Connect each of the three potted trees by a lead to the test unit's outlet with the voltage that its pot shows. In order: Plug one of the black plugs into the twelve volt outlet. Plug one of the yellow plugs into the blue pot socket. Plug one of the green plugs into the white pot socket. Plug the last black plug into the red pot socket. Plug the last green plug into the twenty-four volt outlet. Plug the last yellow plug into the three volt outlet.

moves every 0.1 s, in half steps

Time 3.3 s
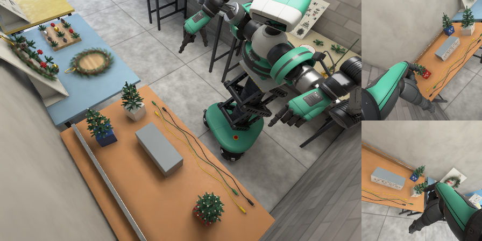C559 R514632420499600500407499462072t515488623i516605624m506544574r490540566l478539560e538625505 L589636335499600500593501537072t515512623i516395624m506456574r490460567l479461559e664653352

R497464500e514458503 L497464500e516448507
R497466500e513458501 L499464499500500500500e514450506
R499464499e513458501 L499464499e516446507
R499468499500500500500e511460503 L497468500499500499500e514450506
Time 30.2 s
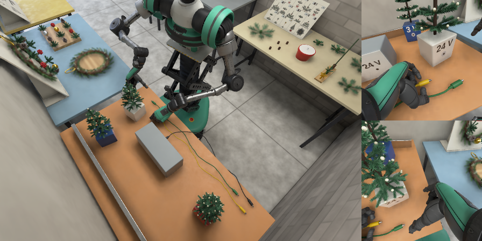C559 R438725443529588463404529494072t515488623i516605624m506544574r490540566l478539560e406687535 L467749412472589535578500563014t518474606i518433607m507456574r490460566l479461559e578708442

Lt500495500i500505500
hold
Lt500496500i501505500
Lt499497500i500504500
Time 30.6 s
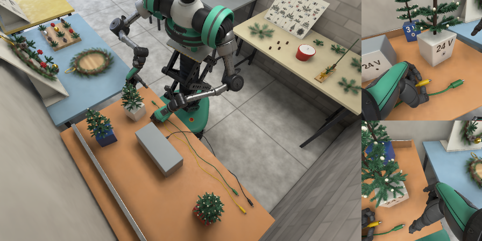C559 R438724443529588463404529494072t515488623i516605624m506544574r490540566l478539560e406688535 L467749412472589535578500563008t518470606i518438607m507456574r490460566l479461559e578708442

Li500504501
Lt499497501i500504501
Lt499496500i500504500
Li501505500
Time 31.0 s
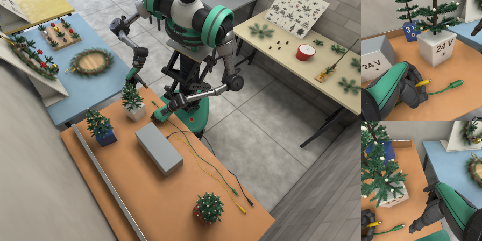C559 R438724443529588463404529494072t515488623i516605624m506544574r490540566l478539560e406687535 L467749412471589535578500563004t518468606i518442608m507456574r490460566l479461559e578708442

Lt499500500i500501500
Lt500497499i501503499m500500499r500500499l500499499
Lt500496498i501504498m500500497r500500497l501500497
hold
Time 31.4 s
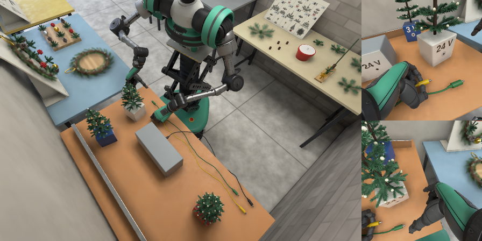C559 R438724443529588463404529494072t515488623i516605624m506544574r490540566l478539560e406687535 L467749412471589535578500563002t518467606i519443608m507456572r490460564l479461557e578708442

Lt500495498i501506497m500500497r500500497l501500497
L502500501t500489495i501511494m500500497r500500497
L502492501t501484491i503516490m500500497l500499498
L502482501t502483491i504516490m500500497r500500497l500499498
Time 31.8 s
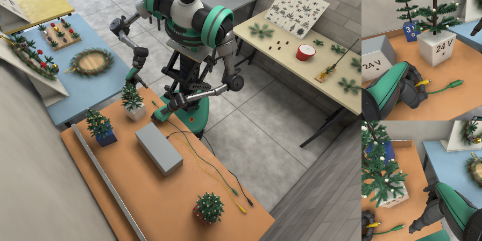C559 R438725442529588463404529494072t515488623i516605624m506544574r490540566l478539560e406688535 L467749412472589535578500563001t518466606i519444607m507456569r490460561l479461555e579708442

L500474500t501487494i503513493m500500497l500499498
L498468501t501491496i502509496m500500497r500499497l500499498
L498466501t501492496i502508496m500500497l500499498
L500468500m500500497r500499498l500499498
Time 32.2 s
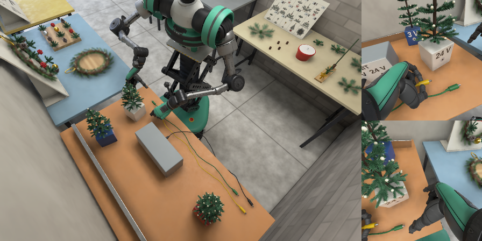C559 R438724442529588463404529494072t515488623i516605624m506544574r490540566l478539560e406687535 L467742412472589535578500563001t518466606i519444608m507456565r490459558l479459552e579707441

L502474499m500499498r500499498
L500484500
hold
Lr500498499
hold
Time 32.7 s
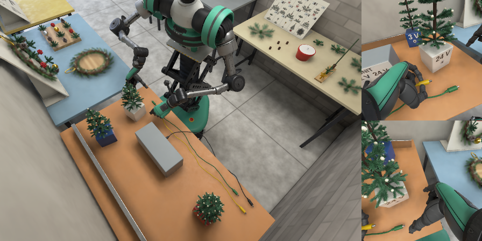C559 R438725442529588463404529494072t515488623i516605624m506544574r490540566l478539560e406687535 L467739412472589535578500563001t518466606i520444608m507455563r490458556l478459551e579706440

R498500499 L504498499500498500500
R487504498500496500500 L516490489501488498500
R476508495498492501500 L527480478504478493500
R464512492498488501500 L533470470505472490500
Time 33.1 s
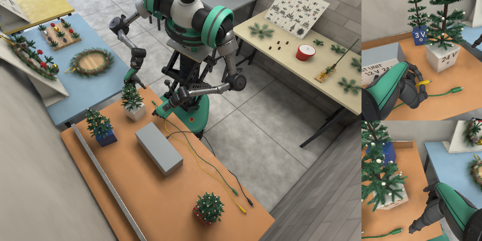C559 R435726442530588463405528491072t515488623i516605624m506544574r490540566l478539560e405687537 L470737409471589534572497569001t518466606i520444608m507455563r490457556l478459551e581706440

R457516488498484501500 L532464468507468489500
R447516484498480499500 L526462467507464489500t501490495i501510494
R438518481496478499500 L518464468508464491500t501488494i501512493
R432520474494478500500 L506464469510466491500t502487493i501513492
